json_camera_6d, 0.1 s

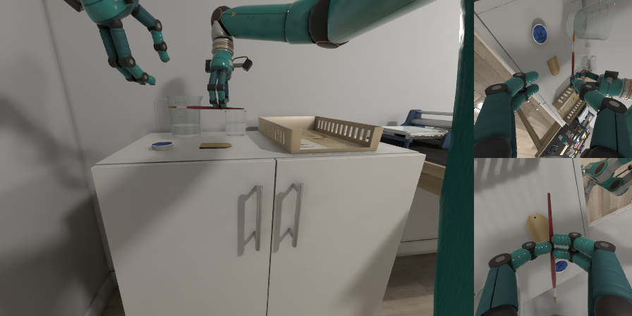R -47 -136 531, -5 100 2, -17 1 -99, 0, tips 0 -11 130, 12 7 131, -12 7 131. L -164 -177 374, 20 54 82, 30 -83 48, 55, tips 0 42 146, 12 -30 147, -12 -30 147. Camera 935, 0 -96 -29
{"right": {"position": [-0.047, -0.136, 0.531], "rotation": [0.985, 0.053, -0.166, -0.167, 0.015, -0.986], "gripper": 0.000, "thumb": [0.000, -0.011, 0.130], "index": [0.012, 0.007, 0.131], "middle": [-0.012, 0.007, 0.131]}, "left": {"position": [-0.164, -0.177, 0.374], "rotation": [-0.935, -0.146, 0.324, 0.296, -0.826, 0.480], "gripper": 0.055, "thumb": [0.000, 0.042, 0.146], "index": [0.012, -0.030, 0.147], "middle": [-0.012, -0.030, 0.147]}}

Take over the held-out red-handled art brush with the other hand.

{"right": {"position": [-0.057, -0.138, 0.503], "rotation": [0.976, 0.066, -0.206, -0.201, -0.074, -0.977], "gripper": 0.000, "thumb": [0.000, -0.007, 0.127], "index": [0.012, 0.005, 0.129], "middle": [-0.012, 0.005, 0.130]}, "left": {"position": [-0.155, -0.176, 0.417], "rotation": [-0.954, -0.118, 0.276, 0.221, -0.899, 0.379], "gripper": 0.042, "thumb": [0.000, 0.031, 0.146], "index": [0.012, -0.026, 0.147], "middle": [-0.012, -0.026, 0.147]}}
